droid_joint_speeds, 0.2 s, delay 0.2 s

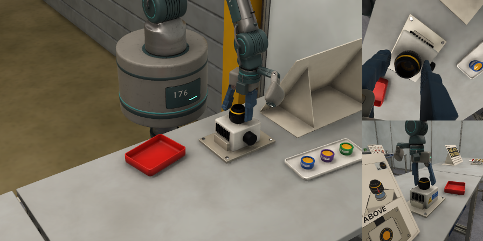R joints -3 31 116 0 32 72, 512 24 112, 0 0 -100, 94 35 0, 69. Torso joints 255. Base. Camera 1738 -910 1082, -73 42 -54, 50 86 -1

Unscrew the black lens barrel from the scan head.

[0.04, 0.00, -0.01, 0.02, 0.01, 0.60, 0.24, 0.000, 0.000, 0.000, 0.00]
